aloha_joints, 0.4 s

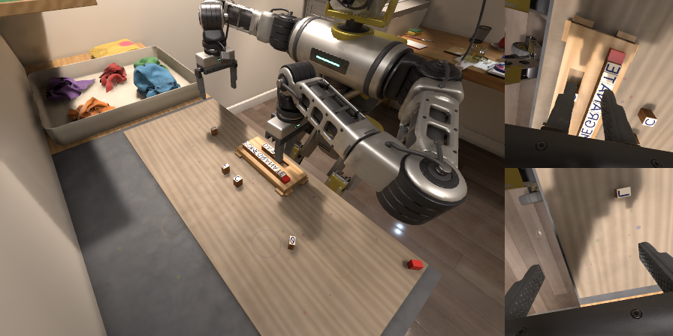R joints 104 80 -88 139 -77 98 -31, 280 -277 132, 0 0 -100, 100 1 0, 110. L joints 85 27 -80 128 91 -98 16, 290 54 91, 0 -1 -100, 100 9 0, 30. Torso joints 324. Base. Camera 640 348 513, -43 -53 -73, -78 62 2
[1.482, 0.470, -1.400, 2.234, 1.585, -1.715, 0.280, 0.27, 1.816, 1.397, -1.544, 2.418, -1.341, 1.714, -0.546, 1.00, 0.324, 0.000, 0.000, 0.000]

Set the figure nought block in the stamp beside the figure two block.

[1.468, 0.730, -1.361, 2.171, 1.591, -1.727, 0.201, 0.28, 1.815, 1.397, -1.544, 2.418, -1.341, 1.714, -0.546, 1.00, 0.324, 0.000, 0.000, 0.000]
